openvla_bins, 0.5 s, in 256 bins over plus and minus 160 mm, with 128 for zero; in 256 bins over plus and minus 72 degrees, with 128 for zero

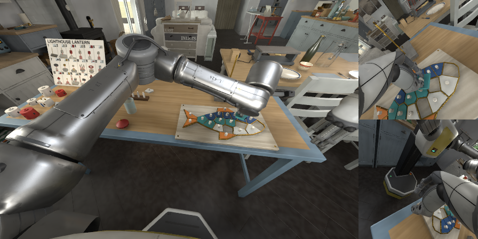R 481 66 400, 0 70 71, -87 35 -34, 35, tips 14 25 134, 26 76 136, 6 76 135, -11 44 71. L 283 -32 541, 6 73 68, -25 67 -70, 0, tips 17 -40 134, 26 -61 135, 6 -51 133, -11 -47 60. Base. Head 7 45. Camera 441, 0 -70 -71

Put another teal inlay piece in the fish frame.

128 128 128 128 128 128 86 128 128 128 128 128 128 128 128 128 128 128 128 142 150 139 128 128 128 0 128 128 129 128 128 128 128 128 128 128 128 128 128 128 128 128 128
